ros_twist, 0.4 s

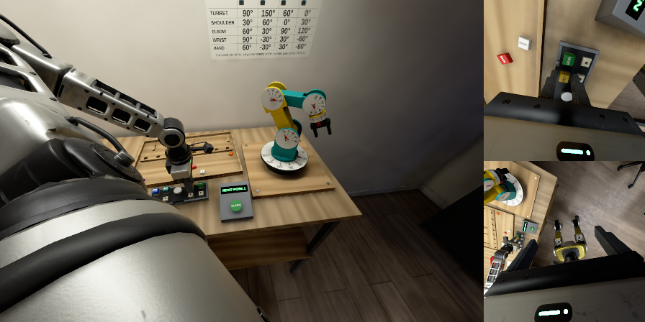R 402 -41 536, 0 0 -100, 0 -100 0, 110. L 220 430 43, 0 0 -100, -57 -82 0, 27. Base. Head 45 43. Camera 99 59 478, 52 52 -68, 71 -71 0

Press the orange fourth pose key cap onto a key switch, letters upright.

right_twist: {linear: {x: 0.000, y: 0.000, z: 0.000}, angular: {x: 0.00, y: 0.00, z: 0.00}}
right_gripper: {position: 0.110}
left_twist: {linear: {x: 0.000, y: 0.001, z: 0.008}, angular: {x: 0.00, y: 0.00, z: 0.00}}
left_gripper: {position: 0.032}
cmd_vel: {linear: {x: 0.000, y: 0.000}, angular: {z: 0.000}}
head: {pan: 0.00, tilt: 0.00}
